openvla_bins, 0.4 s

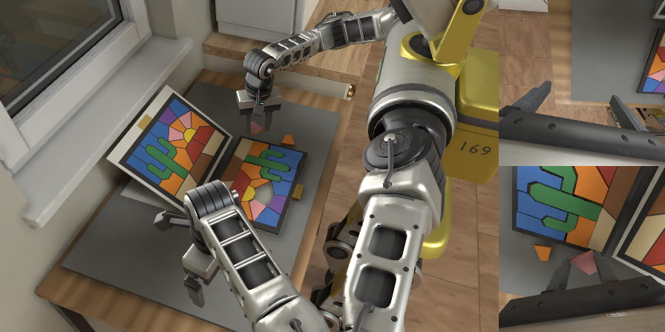R 24 -109 1115, 0 66 75, -98 15 -14, 44. L -58 194 722, -1 66 75, 50 -65 58, 110. Base. Camera 839, 0 -66 -75

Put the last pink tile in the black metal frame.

138 147 110 129 90 85 94 128 128 128 128 128 128 255 128 128 128
